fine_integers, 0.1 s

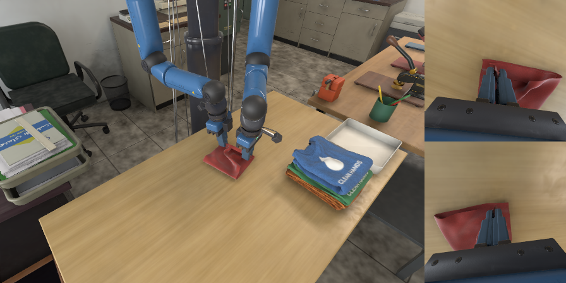R 331 69 29, -1 16 -99, -79 60 11, 3. L 397 152 26, -12 2 -99, 78 -62 -11, 9. Base. Camera 1023 4 650, -75 3 -66, 3 100 0
33084,6853,2943,-13528,27561,2343,290,39730,15248,2647,-27550,-13387,1488,916,0,0,0

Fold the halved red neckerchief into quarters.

33010,6948,2515,-13529,27587,2528,10,39656,15349,2318,-27463,-13369,1592,519,7,-6,0
